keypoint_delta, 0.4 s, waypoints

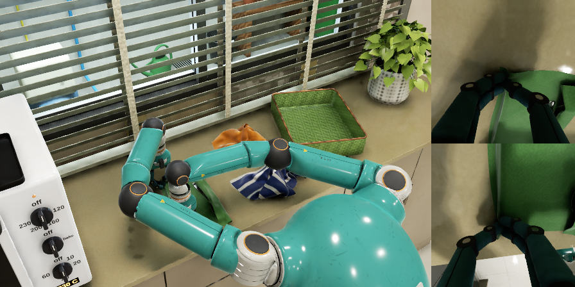R -111 1037 886, 0 100 0, 92 0 40, 0, tips 0 -9 146, 12 3 147, -12 3 147. L -201 1037 1093, 1 100 1, 88 -1 48, 0, tips 0 7 146, 12 -5 147, -12 -5 147. Base. Camera 1055, -1 62 78, 100 1 0

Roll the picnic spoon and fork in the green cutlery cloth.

R526460516502501497502500499t500514494i500491496m500491496 L518461511502501502495501496t500488494i500509496m500507496
